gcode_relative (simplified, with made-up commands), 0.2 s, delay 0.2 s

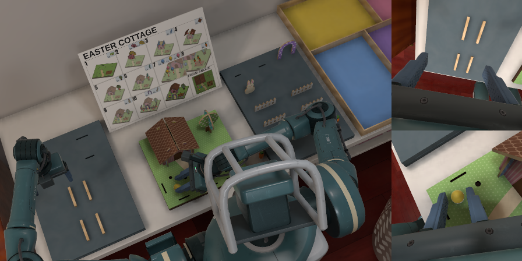R 366 80 57, 23 64 -74, 94 -34 0, 31. L 451 419 217, 0 0 -100, 1 -100 0, 90. Base. Camera -272 242 1614, 45 -16 -88, -41 -91 -4

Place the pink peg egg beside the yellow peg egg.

T1 G91 G1 X-5.1 Y-22.4 Z17.5 A-3.3 B1.1 C3.3 S38.4
